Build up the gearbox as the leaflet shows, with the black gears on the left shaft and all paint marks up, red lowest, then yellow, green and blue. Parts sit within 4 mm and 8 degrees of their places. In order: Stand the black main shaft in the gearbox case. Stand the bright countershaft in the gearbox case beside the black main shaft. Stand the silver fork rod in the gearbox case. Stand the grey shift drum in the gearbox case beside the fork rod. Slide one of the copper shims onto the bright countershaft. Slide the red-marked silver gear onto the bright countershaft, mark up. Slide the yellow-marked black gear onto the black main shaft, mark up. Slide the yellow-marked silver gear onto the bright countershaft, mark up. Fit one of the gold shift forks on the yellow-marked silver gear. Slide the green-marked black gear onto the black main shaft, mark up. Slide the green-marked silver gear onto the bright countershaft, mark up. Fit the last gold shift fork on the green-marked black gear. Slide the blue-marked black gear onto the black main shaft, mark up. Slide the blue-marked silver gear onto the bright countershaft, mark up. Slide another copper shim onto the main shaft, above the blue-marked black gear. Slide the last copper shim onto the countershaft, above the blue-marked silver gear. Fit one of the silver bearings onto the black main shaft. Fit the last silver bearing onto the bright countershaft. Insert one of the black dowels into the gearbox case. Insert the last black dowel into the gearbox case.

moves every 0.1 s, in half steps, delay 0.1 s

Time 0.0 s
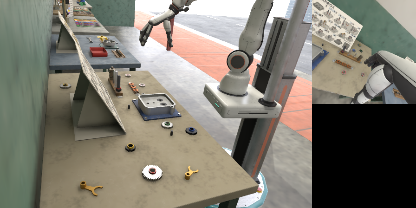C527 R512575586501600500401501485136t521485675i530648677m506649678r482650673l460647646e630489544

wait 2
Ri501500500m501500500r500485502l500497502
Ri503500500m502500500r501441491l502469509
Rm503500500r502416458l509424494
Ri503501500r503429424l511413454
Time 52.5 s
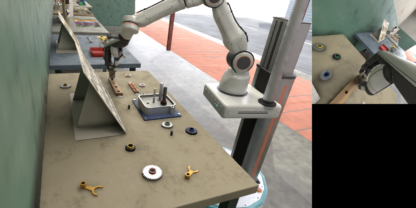C527 R451610573500600500437500578025t521542677i534588678m509588678r486559581l469559573e571505550

R536460450
R554472427
R564482415
R567490410499500498500
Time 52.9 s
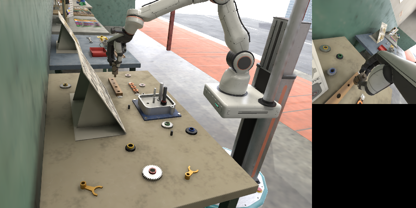C527 R456603566499600500437500578025t521542677i534588678m509588678r486560580l469560572e579500547

R567492406
R566492408
R569492409
R568492408
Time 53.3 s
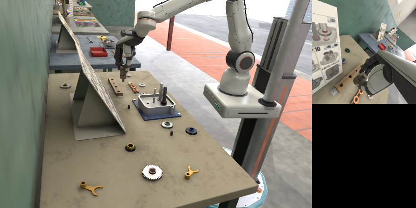C527 R470601547499600501437499578025t521542677i534588678m509588678r486560580l469560572e589495542

R568492408
R567492410
R567490410
R570492407496500495500
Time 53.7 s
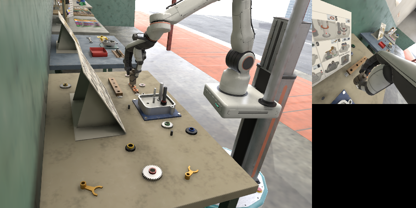C527 R486599524498600501437498578025t521542677i534588678m509588678r486560580l469560572e598493538

R567492410
R562500416
R554510427
R538520451
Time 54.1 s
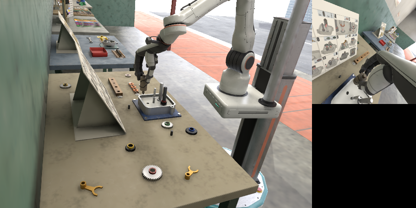C527 R500598505499600500437499578025t521542677i534588678m509588678r486560580l469560572e602492535

R521528474t502516496m499493498r499501499
R508524493
hold
R501498502
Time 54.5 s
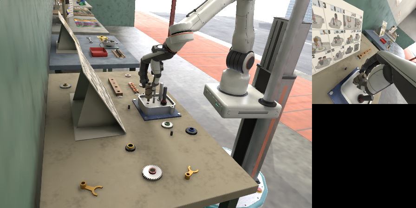C527 R505604497500600500437500578025t521542677i534589678m509588678r485561579l469560572e601493532

hold
hold
hold
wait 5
R501500504501500502500
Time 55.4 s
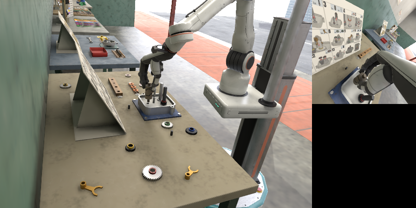C527 R505604497501600499437501578025t522542677i534589678m509588678r485561579l469560572e601493533

R501502504503500503500
R503504503503500503500
R503504503
R501504504501500502500
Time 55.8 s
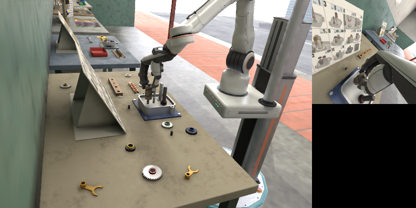C527 R505605498499600501437499578025t522542677i534589678m509588678r485561579l469560572e601493532

R501506502
R501508502
R501508502
hold
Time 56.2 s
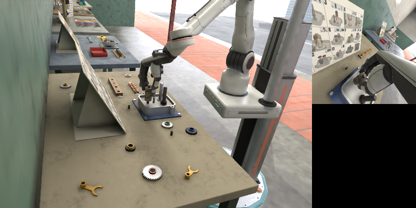C527 R505607498498600502437498578025t522542677i534589678m509588678r485561579l469560572e600493531

hold
hold
R503504503
R503514503
R501516502
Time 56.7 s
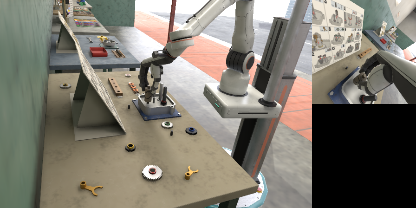C527 R505608498498600501437498578025t522542677i534589678m509588678r485561579l469560572e600493531

R501512502
hold
R501500502
hold
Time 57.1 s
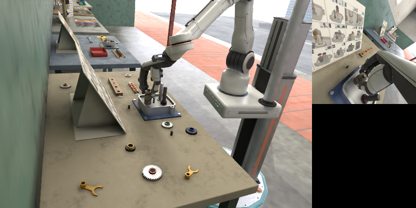C527 R505611498498600501437498578025t522542677i534589678m509588678r485561579l469560572e599494530

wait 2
Rt501508498i499495498m500497498
Rt500499500i500499500m500499500
Ri500501500m500501500
Rt500499500i500502500m500502500
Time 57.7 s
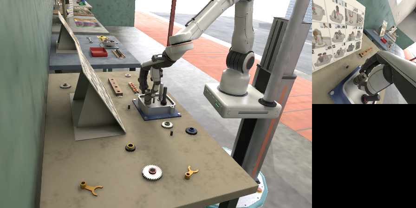C527 R505611498498600501437498578026t522541677i534589678m509588678r485561579l469560572e599494530

Rt500499500i500503500m500503500
Rt500498500i500503500m500503500
Rt500492500i500509500m500509500r500500504l501498504
Rr500498505l500498504
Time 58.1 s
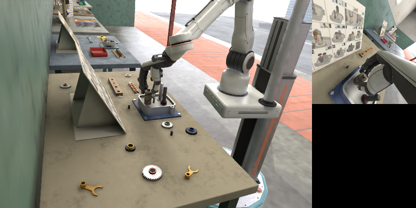C527 R505611498498600501437498578031t521539677i534592678m509591678r485561579l469560572e599494530

Rt500496500i499505500r500497510l501497508
Rm500502500l500499505
Rt500501500r500500505l501500505
Rt500501500r500500503l501500502
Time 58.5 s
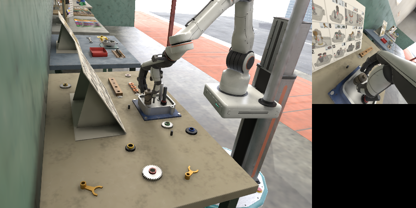C527 R505611498498600501437498578045t521533677i534599678m509599678r485558589l469556580e599494530

R501492504r500500503l501500502
R501476504l500500502
R499454509500494500500r500500502l500500502
R496434518499486498500
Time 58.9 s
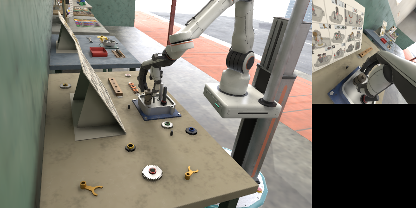C527 R505609498498600501437498578044t521533677i533599678m509599678r486558592l469557582e600493531

R492428528499480498500l501499501
R489434531497476499500l501499501
R492460526499480498500
R496490518500486500500
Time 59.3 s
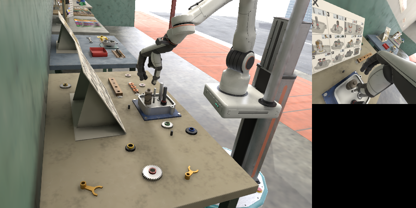C527 R503595503499600500427499568044t521533677i533599678m509599678r486558593l470556584e608490539

R499508509
R499506504500498500500
hold
hold
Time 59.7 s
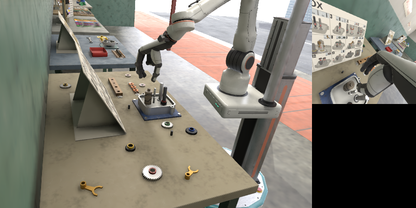C527 R502595505500600500423500563044t521533677i533599678m509599678r486558593l470556584e610490541

hold
hold
hold
R501500504
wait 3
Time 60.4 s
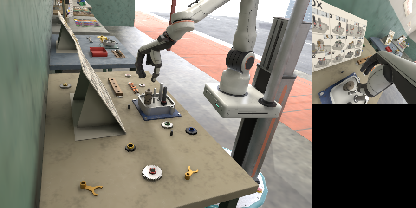C527 R502595505500600500423500563044t521533677i533599678m509599678r486558593l470556584e609490541

Rt500499500i500503500m500499499
Rt499489502i498515503m499487492
Rt500473502i496532502m498469468
Rt500459500i493536500m499468448
Rt501467498i491529497m503478442
Rt500476496i492519495m502494462
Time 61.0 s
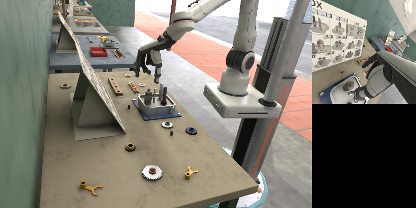C527 R502595505500600500423500563070t521508679i529630681m507569645r486558593l470556584e609490541

hold
Ri498505498m500500494
R501498502
R499488504500498500500t501505501i500494501
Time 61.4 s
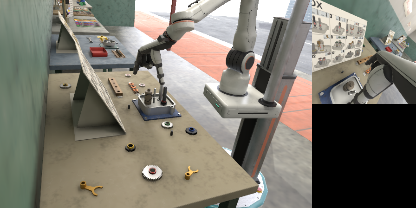C527 R502595505500600500423500563099t521485675i522647677m509563608r486558593l470556584e609490541

R499468509500496500500t501511501i500489501
R494464521498488501500t500513501i500489500
R489480535501476502500t500513500i500492499
R484504547501468502500t500513500i500492499
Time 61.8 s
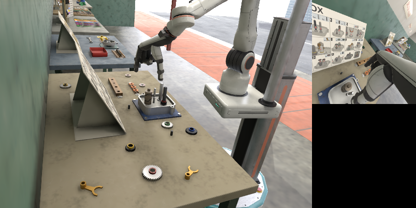C527 R501590507500600500420500560082t522495677i522634679m509562606r486558593l470556584e612489543

R483526550500466500500t500513500i500488500
R484536552501466502500t500513500i500488500
R482542554499464503500t500512500i500488500
R484542552499464503500t500510498i500488493
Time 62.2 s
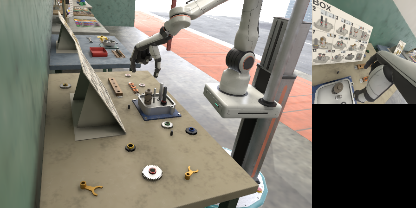C527 R498593516501600501409500541063t522509677i522624678m509562606r486558593l470556584e616489547

R484546552499466503500t500509494i500488488
R485542549499468504500t500510487i502488481
R487536544499472504500t501509484i502489485
R489530537501476502500t500503491i502490491
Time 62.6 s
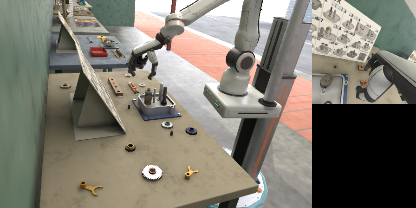C527 R494604527500600500401500512037t522525670i522605665m509562606r486558593l470556584e615489548

R488526534501480502500t501505490i501492497
R489522531501484502500t501509494i500496500
R492518528499486503500t500501500i500499500
R494518525499486503500t500502501i500497499m500500498r500500498l500500499
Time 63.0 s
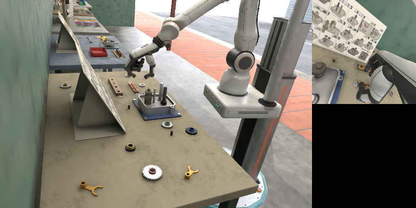C527 R491610534499600500400499496024t523533656i524594656m509562605r486558593l470556584e610489548

R494518525501486502500t500500499i500498500m500501500r500499500l501500500
R495520523500484500500t501508497m500500501
R495522523500484500500t500500498i500498499m500500501
R491520524501484502500t501502499i500499500r500500501l500500501
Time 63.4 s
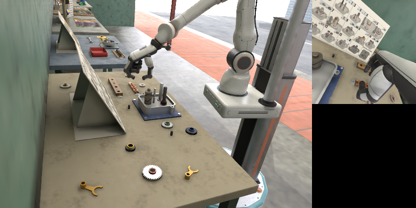C527 R490614538499600500401499486021t523535656i524593656m509562604r486557593l470556584e606490549

R491520524501484502500i500499500
R493528523501484502500t501505498i501496499m500500498r500501498l500500498
R492542526500482500500t500503500i500501500m500500501r500501500l501500500
R494546521498486501500i500501500m500500501
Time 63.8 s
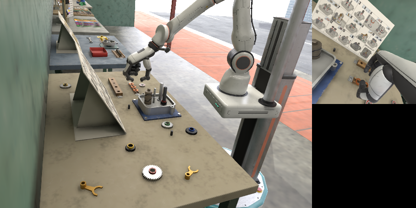C527 R488619543498600500403498474018t524538655i524592657m509562605r486557594l470555585e599491551

R497538511t500501501r500500501l500500501
R501524504501498502500
R503510501
hold
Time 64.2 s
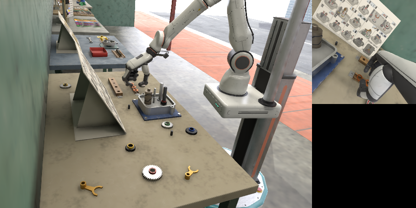C527 R487628547498600499406498466015t524541655i525592656m509562605r486557594l470555585e592494553

hold
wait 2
R502498499
R501498497
hold
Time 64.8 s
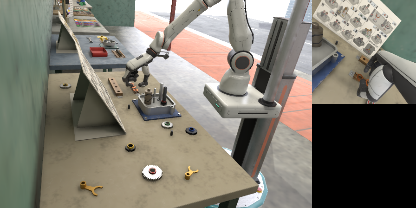C527 R487628547498600499406498466015t524541655i525592656m509562605r486557594l470555585e592494553

hold
hold
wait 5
R504514499
R503528497499500498500
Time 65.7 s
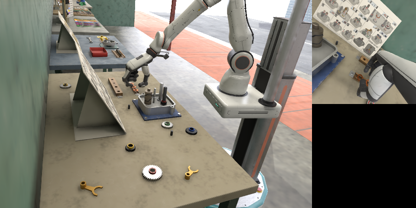C527 R487629546498600499406498466015t524541655i525592656m509562605r486557594l470555585e592494553

R503528497
R499518498
R502508499
hold
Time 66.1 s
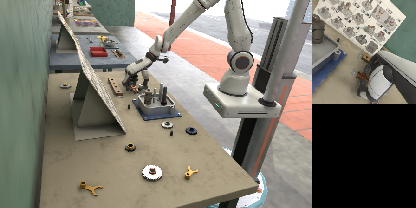C527 R487634546499600499406499466015t524541655i525592656m509562605r486557594l470555585e588496554

hold
hold
Rt500503500i500498500
Rt500505500i500495500
hold
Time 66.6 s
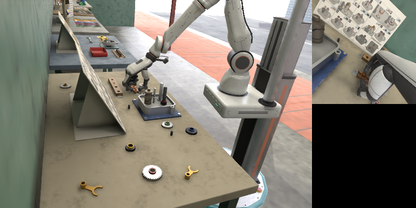C527 R487634546499600499406499466013t524542655i525592656m509562605r486557594l470555585e587496554

Rt500503500i500495500
Rt500499499i500499499m500500499
Rt501502498i501497498m500500496r500500497l501501497
Rt501504497i501495497m500499495r500500496l501501496
Rm500500495r500500496
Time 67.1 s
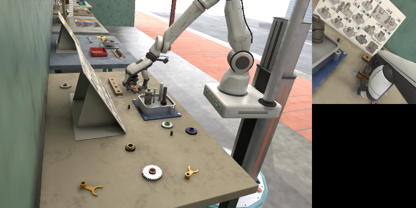C527 R487634546499600499406498466010t524544654i525589656m509562604r486557593l470556584e587496554

Rt500505499i500495499m500500495r500500496l501501496
R501494502t500503500i500498500m500500495r500500496
R501488502m500500496r500501496l500501497
R502482499i500497499m500501497r500501497l500501497
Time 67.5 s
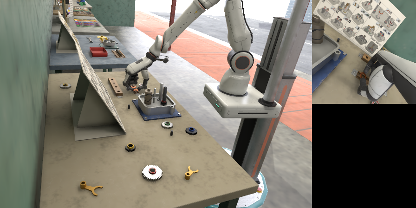C527 R487633546499600499406498466007t524546654i525587656m509561596r486557587l470557578e588495554

R502478499t500502499
R502474499m500501500r500501499l500500499
R501476502t500503499i500497499
R501484502l500499501
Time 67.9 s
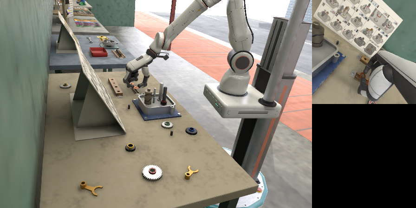C527 R487629546499600499406498466007t524547654i525586656m509562594r486558585l469558576e591494553

R503494501
hold
hold
R506480494500504500500
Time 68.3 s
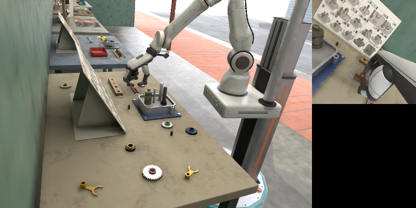C527 R487628546499600499406498466006t524547654i525586656m509563595r486559585l469557577e592494553

R514460485500508500500
R527452472498512501500
R536458463496518499500
R539462459495520497500
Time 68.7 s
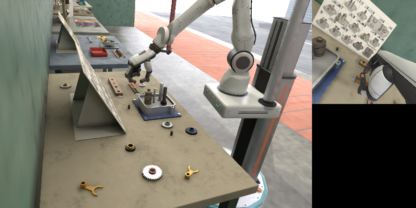C527 R491620541499600498404498473006t524547654i525586656m509563595r486559585l469557577e600491551

R534470463496516499500
R530478469496514499500
R528480471497514497500
R527480472497514497500
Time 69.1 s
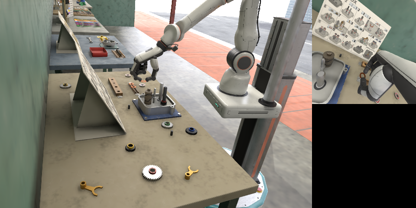C527 R498614534498600495401498486006t524547654i525586656m509563595r486559585l469557577e612489549

R528478471496514499500
R528478471496514499500
R528478470495514497500
R528480470495514497500
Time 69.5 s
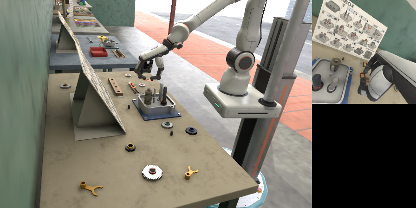C527 R504610528498600493400498497006t524547654i525586656m509563595r486559585l469557577e621489549

R528478470496514499500
R535474465496518499500
R541470459496520499500
R544470454496522499500
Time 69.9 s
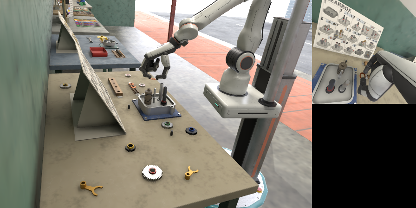C527 R509605521497599490400498507006t524547654i525586656m509563595r486559585l469557577e630489551

R544480454493522498500
R540490457493522498500
R528508471496514499500
R514522485
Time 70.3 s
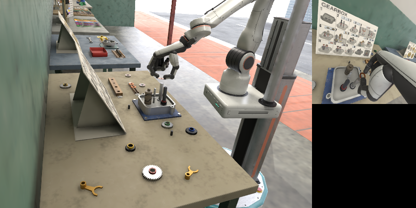C527 R518600512494599487403497524006t524547654i525586656m509563595r486559585l469557577e637490557

R503522497499500496500
R500508500
hold
hold
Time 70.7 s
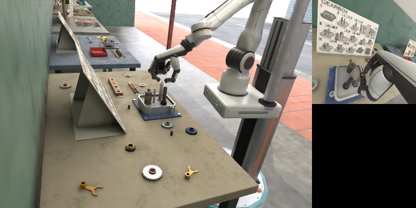C527 R520604510494599487404498527006t524547654i525586656m509563595r486559585l469557577e635490557

hold
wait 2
R499500503
hold
hold
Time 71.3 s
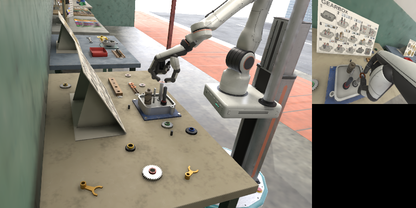C527 R520604510494599487404498526006t524547654i525586656m509563595r486559585l469557577e635490556

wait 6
R503506501
R503514501
R501520502
R501524502t501502500
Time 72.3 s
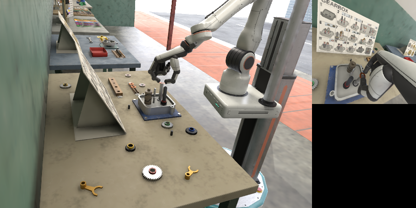C527 R520605510495599487404498526006t524547654i525586656m509563595r486559585l469557577e635490556

R501538502
R500552500
R500560500
R500556500
